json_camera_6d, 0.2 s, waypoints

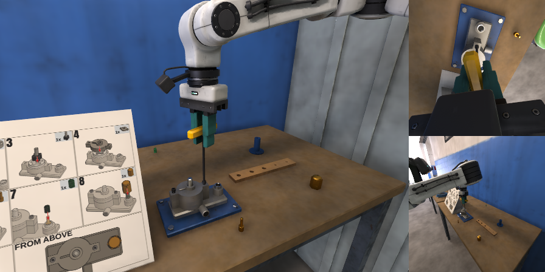R -1 7 455, 1 93 37, 76 23 -61, 20. Base. Camera 364, -2 -93 -37
{"arm": {"position": [-0.001, 0.007, 0.455], "rotation": [0.648, -0.288, 0.705, 0.762, 0.227, -0.607], "gripper": 0.020}, "base": [0.000, 0.000, 0.000]}

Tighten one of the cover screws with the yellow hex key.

{"arm": {"position": [-0.001, 0.008, 0.455], "rotation": [0.781, -0.245, 0.574, 0.624, 0.273, -0.732], "gripper": 0.000}, "base": [0.000, 0.000, 0.000]}
